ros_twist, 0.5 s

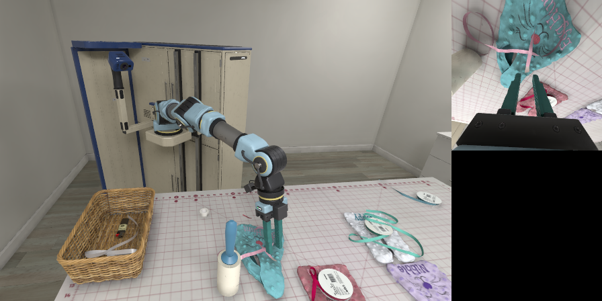R 912 -424 977, 23 -9 -97, 36 93 -1, 25. Camera 1070 -896 1482, -52 74 -42, 81 59 3

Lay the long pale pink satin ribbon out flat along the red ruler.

twist: {linear: {x: 0.002, y: -0.001, z: -0.025}, angular: {x: 0.00, y: 0.00, z: 0.00}}
gripper: {position: 0.025}
